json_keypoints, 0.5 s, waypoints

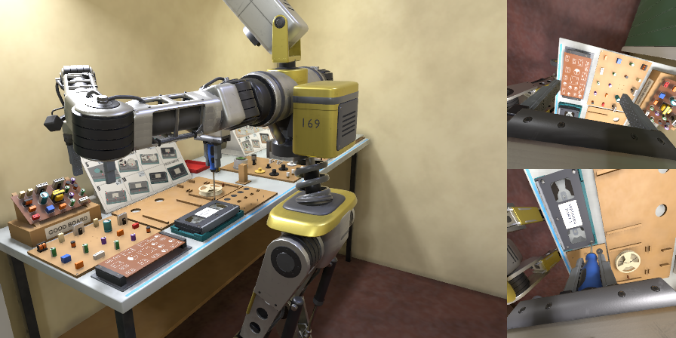R 315 -23 967, 1 0 -100, 100 -2 1, 25. L 335 383 1043, 0 0 -100, 100 -1 0, 110. Base. Camera -421 881 1304, 52 -80 -30, -84 -54 -2
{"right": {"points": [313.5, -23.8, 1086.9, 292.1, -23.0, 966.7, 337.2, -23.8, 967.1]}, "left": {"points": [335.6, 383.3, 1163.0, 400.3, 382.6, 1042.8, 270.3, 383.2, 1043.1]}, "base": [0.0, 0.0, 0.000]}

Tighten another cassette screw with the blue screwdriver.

{"right": {"points": [314.0, -23.7, 1087.0, 307.7, -39.5, 966.9, 321.7, -7.2, 967.1]}, "left": {"points": [335.8, 383.1, 1163.0, 400.3, 383.3, 1042.8, 270.3, 383.0, 1043.3]}, "base": [-0.3, 0.0, 0.000]}
